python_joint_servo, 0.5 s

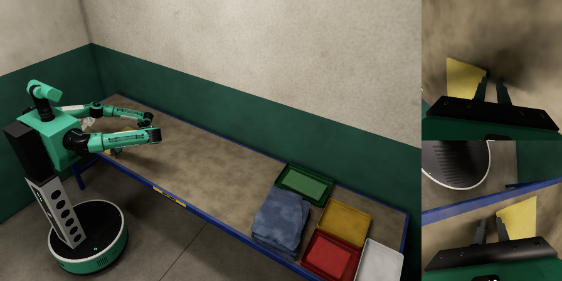R joints 87 41 -122 132 57 -40 102, 364 -70 28, 1 46 -89, 2 89 46, 22. L joints 77 -19 -103 34 74 -97 -127, 667 -77 26, 1 46 -89, -2 -89 -46, 23. Torso joints 636. Base. Camera -602 -1577 1470, 65 43 -63, 55 -84 0
right.servo_j([1.515, 0.720, -2.134, 2.305, 1.000, -0.699, 1.779])
right.gripper.move(0.022)
left.servo_j([1.350, -0.325, -1.805, 0.585, 1.299, -1.692, -2.209])
left.gripper.move(0.023)
torso.move(0.636)
base.move(0.000, 0.000, 0.000)

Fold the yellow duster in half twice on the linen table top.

right.servo_j([1.675, 0.616, -2.112, 2.370, 1.179, -0.911, 1.855])
right.gripper.move(0.030)
left.servo_j([1.428, -0.181, -1.703, 0.808, 1.383, -1.627, -2.153])
left.gripper.move(0.025)
